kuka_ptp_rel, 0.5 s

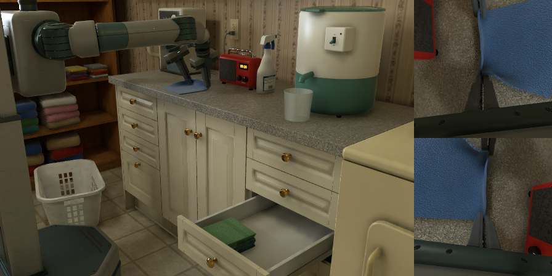R joints 95 23 -103 70 93 -58 -39, 823 -99 462, 32 23 -92, 95 -9 31, 3. L joints 85 19 -84 68 78 -69 -38, 824 60 463, 33 -23 -92, -94 -9 -32, 4. Torso joints 679. Camera -418 -1630 853, 59 74 -32, 78 -63 -1

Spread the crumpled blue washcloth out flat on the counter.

R: PTP_REL {A1 0.00, A2 -0.07, A3 -0.05, A4 -0.13, A5 -0.17, A6 -0.01, A7 -0.04}
R: GRIP(0.0)
L: PTP_REL {A1 0.02, A2 -0.02, A3 -0.18, A4 0.19, A5 -0.42, A6 0.28, A7 0.33}
L: GRIP(0.0)
